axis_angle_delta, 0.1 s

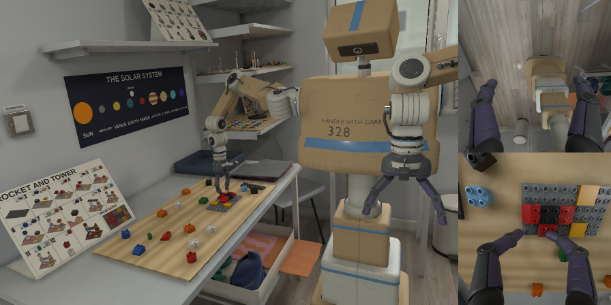R -8 -588 46, 3 3 -100, 100 1 3, 38, tips 0 -28 146, 0 27 146. L 391 121 233, 0 0 -100, 0 -100 0, 126, tips 0 75 146, 0 -74 147. Base. Camera 1113 109 591, -83 -48 -27, -47 87 -10

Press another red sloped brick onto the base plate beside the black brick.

right position: -0.1 0.1 -0.4; rotation: 0.20 0.93 0.31 0.5; gripper: 3.8; index: 0.0 0.1 0.1
left position: 0.0 0.0 0.0
base: 0.0 0.0 0.0
